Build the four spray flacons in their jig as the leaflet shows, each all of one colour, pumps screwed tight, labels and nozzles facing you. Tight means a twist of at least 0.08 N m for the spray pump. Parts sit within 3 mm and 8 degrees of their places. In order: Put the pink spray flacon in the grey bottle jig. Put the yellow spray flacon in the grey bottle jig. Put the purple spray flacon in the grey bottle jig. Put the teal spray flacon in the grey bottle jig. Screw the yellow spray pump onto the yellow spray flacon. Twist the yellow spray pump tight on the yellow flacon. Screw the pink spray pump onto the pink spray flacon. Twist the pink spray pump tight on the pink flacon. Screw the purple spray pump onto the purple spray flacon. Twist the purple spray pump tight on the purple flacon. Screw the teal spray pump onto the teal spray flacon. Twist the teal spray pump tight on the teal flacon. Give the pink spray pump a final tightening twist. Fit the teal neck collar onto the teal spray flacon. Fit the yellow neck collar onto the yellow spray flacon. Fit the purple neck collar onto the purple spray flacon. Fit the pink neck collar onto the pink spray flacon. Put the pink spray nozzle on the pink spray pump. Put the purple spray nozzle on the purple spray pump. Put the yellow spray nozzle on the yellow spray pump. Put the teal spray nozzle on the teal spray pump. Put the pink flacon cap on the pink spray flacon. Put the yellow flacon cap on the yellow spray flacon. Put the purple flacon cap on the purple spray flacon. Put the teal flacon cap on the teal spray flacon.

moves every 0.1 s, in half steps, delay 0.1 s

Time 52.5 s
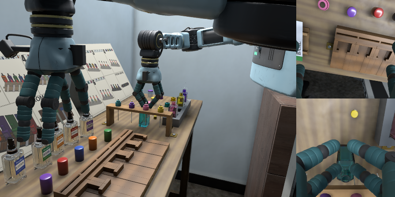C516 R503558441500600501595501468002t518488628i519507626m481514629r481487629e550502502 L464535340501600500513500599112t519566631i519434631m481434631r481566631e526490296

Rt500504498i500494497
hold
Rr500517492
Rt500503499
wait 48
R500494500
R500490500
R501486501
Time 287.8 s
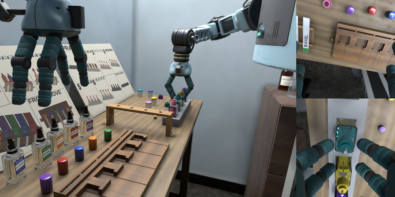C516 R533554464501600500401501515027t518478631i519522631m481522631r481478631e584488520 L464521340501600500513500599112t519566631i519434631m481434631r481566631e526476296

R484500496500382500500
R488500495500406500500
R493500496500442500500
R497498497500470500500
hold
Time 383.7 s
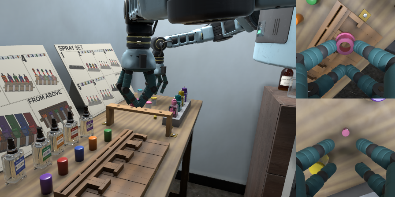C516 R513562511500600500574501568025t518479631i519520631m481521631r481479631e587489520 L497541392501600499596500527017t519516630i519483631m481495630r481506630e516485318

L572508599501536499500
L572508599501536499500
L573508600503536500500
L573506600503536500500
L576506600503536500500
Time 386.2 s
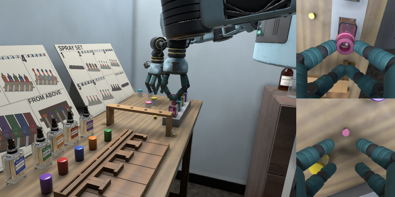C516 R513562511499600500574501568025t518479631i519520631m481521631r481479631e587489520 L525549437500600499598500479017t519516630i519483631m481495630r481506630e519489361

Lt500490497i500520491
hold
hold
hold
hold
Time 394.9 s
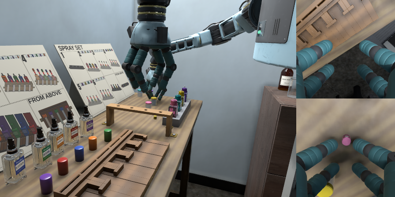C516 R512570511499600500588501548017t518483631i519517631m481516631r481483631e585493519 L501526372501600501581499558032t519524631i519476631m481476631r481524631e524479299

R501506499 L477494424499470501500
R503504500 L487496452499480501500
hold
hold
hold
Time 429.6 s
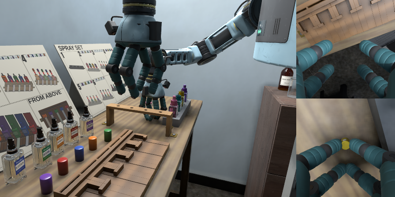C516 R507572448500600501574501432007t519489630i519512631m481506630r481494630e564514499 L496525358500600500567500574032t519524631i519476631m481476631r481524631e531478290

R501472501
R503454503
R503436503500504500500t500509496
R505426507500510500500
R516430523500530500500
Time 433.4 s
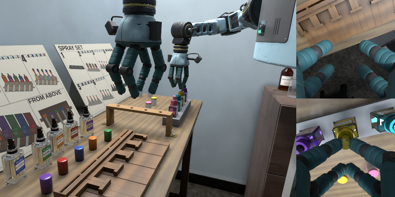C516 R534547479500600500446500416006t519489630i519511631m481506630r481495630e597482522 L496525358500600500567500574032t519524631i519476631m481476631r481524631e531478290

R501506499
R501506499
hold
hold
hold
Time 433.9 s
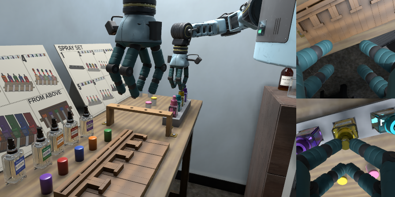C516 R534548479500600500446500416006t519489630i519511631m481506630r481495630e596483522 L496525358500600500567500574032t519524631i519476631m481476631r481524631e531478290

R501504499
R501506499
hold
R500506500
hold
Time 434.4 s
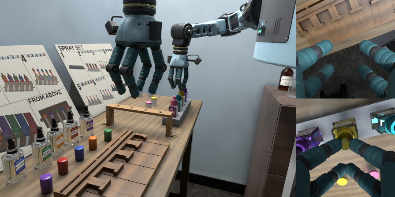C516 R534549478501600500446500416006t519489630i519511631m481506630r481495630e596483522 L496525358500600500567500574032t519524631i519476631m481476631r481524631e531478290

hold
hold
R501506499t500512494i500481491m500484491r500516491
R501510499t500513495i500480491m500483491r500517491
Rt500513494i500480490m500483490
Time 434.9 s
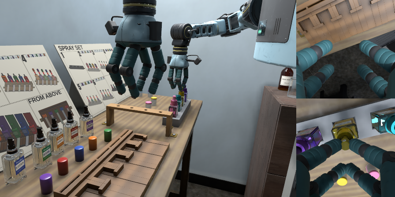C516 R534549479501600500446500416005t519489630i519511631m481506630r481495630e596483522 L496525358500600500567500574032t519524631i519476631m481476631r481524631e531478290

R501512499t500513495
R501510499
R501510499
hold
hold
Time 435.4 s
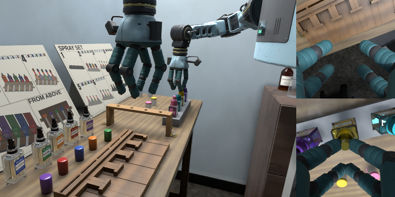C516 R534550478501600500446500416005t519489630i519510630m481505630r481495630e596484522 L496525358500600500568500574032t519524631i519476631m481476631r481524631e531478290

hold
R501504501t500512495i500483492m500485492r500515492
R501500501
R503496500t500511496i500485493m500487493r500513493
R503494500t500510496
R501492499i500485494m500488494r500512494
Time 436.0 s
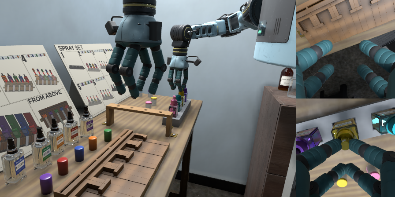C516 R534550479501600500446500416006t519489630i519511630m481505630r481495630e596484522 L496525358500600500567500574032t519524631i519476631m481476631r481524631e531478290

R501490499
R501490499i500485494
hold
Rm500488494
hold
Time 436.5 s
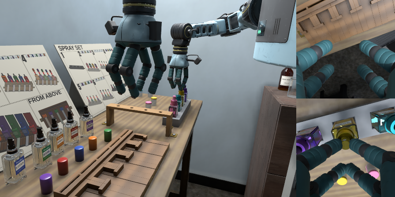C516 R534548478500600500446500416006t519489630i519512631m481506630r481495630e596483522 L496525358500600500567500574032t519524631i519476631m481476631r481524631e531478290

hold
R503502500
R503504500
R503506500
hold
R503502497
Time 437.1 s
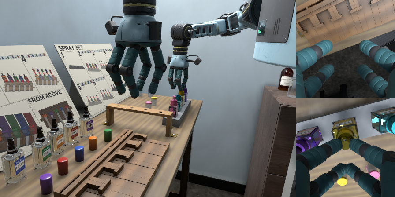C516 R534549479500600500446500416006t519489630i519512631m481506630r481495630e596483522 L496525358500600500567500574032t519524631i519476631m481476631r481524631e531478290

hold
hold
hold
Rt500507498i500489495m500491496r500509496
Rt500502500i500496499m500497499r500503499
Rt500499500i500501500m500501500r500499500
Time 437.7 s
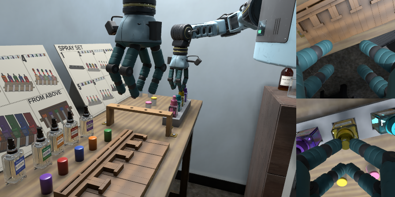C516 R534549478500600500446500416006t519489631i519512631m481506630r481494630e596483522 L496525358500600500567500574032t519524631i519476631m481476631r481524631e531478290

Rt500497500i500503500m500503500r500497500
Rt500495500i500505500m500505500r500495500
Rt500492499i500507499m500510500r500490500
Rt500494500i500505500r500490501
Rt500498500m500507501
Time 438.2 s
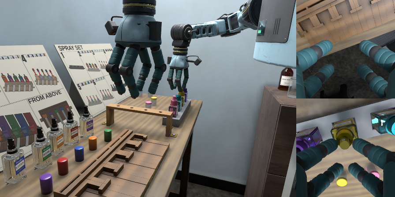C516 R534549478500600500446500416020t519482630i519517631m481513630r481487630e596483522 L496525358500600500567500574032t519524631i519476631m481476631r481524631e531478290

hold
Rr500498500
Rm500502500
Rm500501500r500499500
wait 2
R503486500
R500474500500494500500
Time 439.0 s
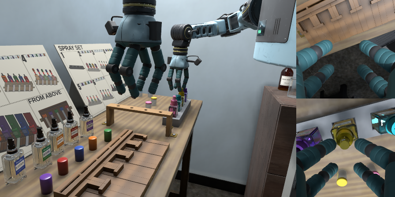C516 R534549478500600500446500416022t519481631i519519631m481519631r481481631e596483522 L496525358500600500567500574032t519524631i519476631m481476631r481524631e531478290

R491466495500466500500
R481468491500432500500
R471480487500402500500
R467492486500384500500e463542490
R465502484500374500500
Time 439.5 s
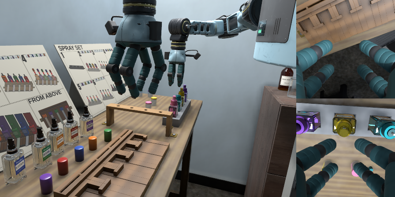C516 R531544477500600500482500402022t519481631i519519631m481519631r481481631e594486521 L496525358500600500567500574032t519524631i519476631m481476631r481524631e531478290

R465504482501370501500
R465504482501368501500
R465504482501368501500
R467506483500370500500
R467506483499370501500
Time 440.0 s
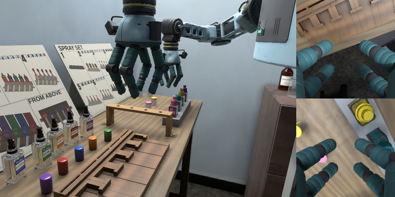C516 R523545474500600500568500426022t519481631i519519631m481519631r481481631e586494519 L496525358500600500567500574032t519524631i519476631m481476631r481524631e531478290

R468506481499370501500
R467504480500368503500
R467506483500368503500
R465504484500368503500
R465504484501370501500
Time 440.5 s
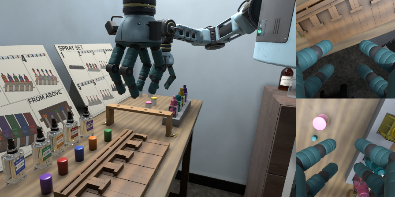C516 R516546471500600500599500510022t519481631i519519631m481519631r481481631e578498515 L496525358500600500567500574032t519524631i519476631m481476631r481524631e531478290

R467504483501370501500
R467504483500370500500
R467504483499368501500
R467504483499368501500
R467504483499368501500
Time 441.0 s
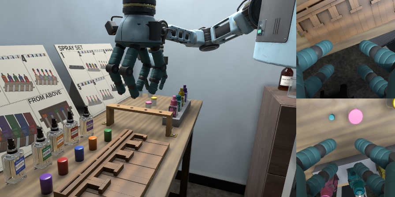C516 R508548467500600500551500586022t519481631i519519631m481519631r481481631e571500512 L496525358500600500568500574032t519524631i519476631m481476631r481524631e531478290

R465506484499368501500
R465506484499370501500
R465506484500370503500
R468508484501370501500
R471520487500378503500
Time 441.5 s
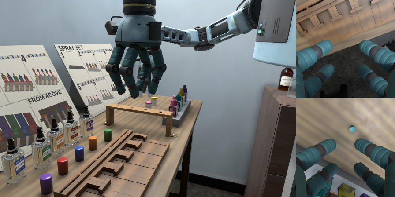C516 R501549464501600499461501592022t519481631i519519631m481519631r481481631e564500508 L496525358500600500567500574032t519524631i519476631m481476631r481524631e531478290

R477538490500392500500
R486560492500414500500
R494574495500438500500
R499570499499458501500
R501558501499472501500
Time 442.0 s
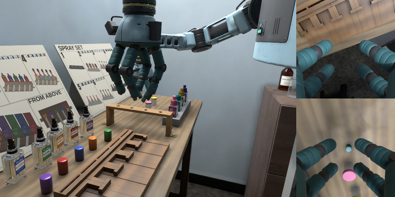C516 R496559462502600500413501549022t519481631i519519631m481519631r481481631e560501505 L496525358500600500568500574032t519524631i519476631m481476631r481524631e531478290

R503534503
R501516501500492503500
hold
hold
R503500500500500500500
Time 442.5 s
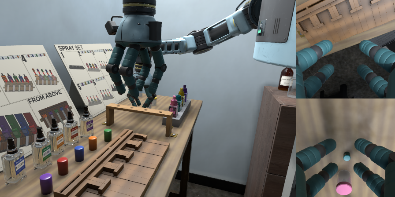C516 R496565463500600500408500540022t519481631i519519631m481519631r481481631e560503504 L496525358500600500567500574032t519524631i519476631m481476631r481524631e531478290

hold
R503504500500496500500t500501500i500497499m500497499r500503499
R501512499500488500500t500504499i500491498m500492498r500508498
R501522499500486500500t500501500i500497499m500497499r500502499
R501528499t500504499i500493498m500493498r500506498
R503528500500494500500t500501500i500499500m500499500r500500501
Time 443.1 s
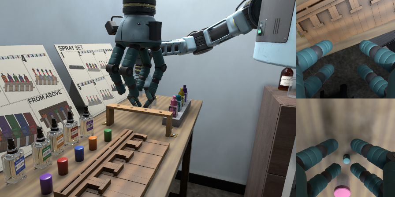C516 R496568463501600500406501535014t519483630i519514630m481514630r481486630e560504504 L496525358500600500567500574032t519524631i519476631m481476631r481524631e531478290

R503522500t500504499i500494499m500494499r500506499
R501516501t500499501i500504502m500504502r500496502
hold
Rm500506502r500495502
hold
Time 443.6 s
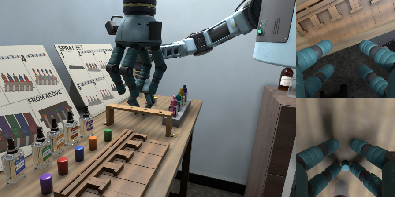C516 R496572463501600500406501533014t519484631i519514631m481514631r481485631e560505503 L496525358500600500567500574032t519524631i519476631m481476631r481524631e531478290

Rr500499500
Ri500501500
hold
hold
R504500498
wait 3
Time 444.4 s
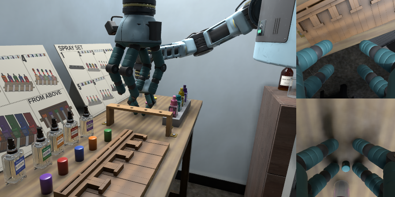C516 R497572463501600500406501533016t519484631i519516631m481517631r481483631e560505503 L496525358500600500567500574032t519524631i519476631m481476631r481524631e531478290

hold
Rt500505500i500494500m500494500r500505500
hold
Rt500505500i500494500m500494500r500505500
Rt500505500i500494500m500494500r500505500
Rt500505500i500494500m500499499r500500499
Rt500505500i500494500r500500499
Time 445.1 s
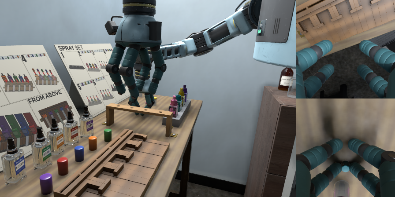C516 R497572463501600500406501533004t519490631i519510631m481512632r481487632e561505503 L496525358500600500567500574032t519524631i519476631m481476631r481524631e531478290

Rt500501500i500498499m500496499r500503499
Rt500502498i500495497m500491497r500509497
Rt500505497i500490495m500486495r500513496
Rt500506497i500489495m500486494r500514495
Ri500490495
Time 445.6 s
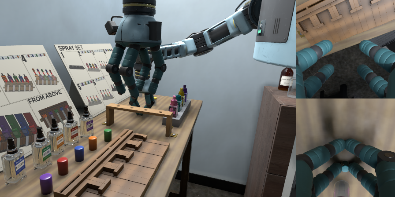C516 R497572463501600500406501533000t519493630i519506631m481511632r481488631e561505503 L496525358500600500567500574032t519524631i519476631m481476631r481524631e531478290

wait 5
R501494499t500507497i500489494m500484493r500515493
R501486499i500488494r500516493
R501470499t500508497m500483493
R503454500t500508496m500483492
R503438500500498500500
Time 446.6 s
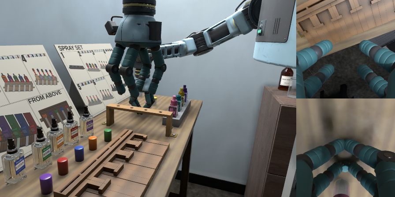C516 R497570462501600500406501533000t519493630i519505630m481510631r481488631e560504504 L496525358500600500567500574032t519524631i519476631m481476631r481524631e531478290

R511428500500494500500
R538430500500474500500
R569436499500452500500
R593444499500436500500
R606450497500428497500
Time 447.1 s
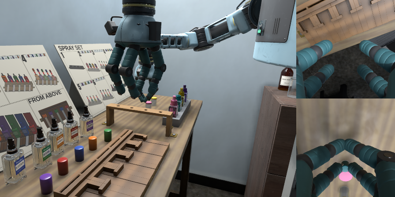C516 R501557462500600500402500522000t519494630i519505630m481510632r481488631e563499508 L496525358501600500568500574032t519524631i519476631m481476631r481524631e531478290

R612452497500424497500
R612454494500422497500
R609458491500426497500
R600466486500432497500
R577482481500452497500
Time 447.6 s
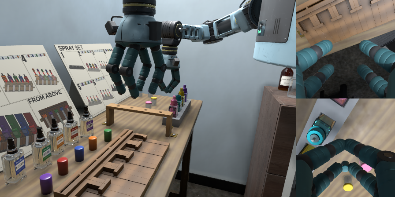C516 R523547461499600500404499470000t519494630i519505630m481510631r481488631e576492517 L496525358501600500567500574032t519524631i519476631m481476631r481524631e531478290

R551500477
R530510476
R516510480
R509506487
hold
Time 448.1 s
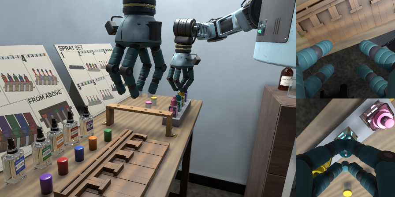C516 R533546457500600500413500451000t519494630i519505630m481510631r481488631e580490518 L496525358500600500567500574032t519524631i519476631m481476631r481524631e531478290

hold
hold
hold
R501500496
R503502494500504500500
R502502491
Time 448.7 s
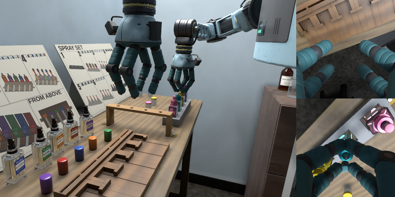C516 R534546456501600500413500451000t519494630i519505630m481510631r481488631e579491518 L496525358500600500567500574032t519524631i519476631m481476631r481524631e531478290

R502504491500506500500
hold
hold
hold
hold
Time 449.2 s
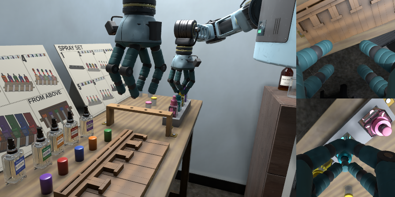C516 R534547455501600500411501454000t519494630i519505630m481510631r481488631e578492517 L496525358500600500567500574032t519524631i519476631m481476631r481524631e531478290

hold
hold
R503502500
hold
R501504499
R500506500
